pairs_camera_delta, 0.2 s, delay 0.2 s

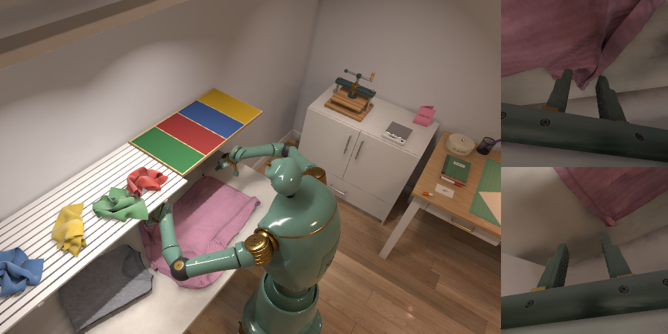R -169 3 2003, -51 34 79, -72 32 -61, 44. L -485 275 1736, -48 38 79, -79 21 -58, 33. Base. Camera 2302, 8 -71 -70

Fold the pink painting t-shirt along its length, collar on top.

R: position x=+0 y=+0 z=+0 | L: position x=+18 y=-12 z=-6 rotation rx=+4.5 ry=-3.4 rz=+1.1 | base forward=+0 left=+0 turn_left=+0.0
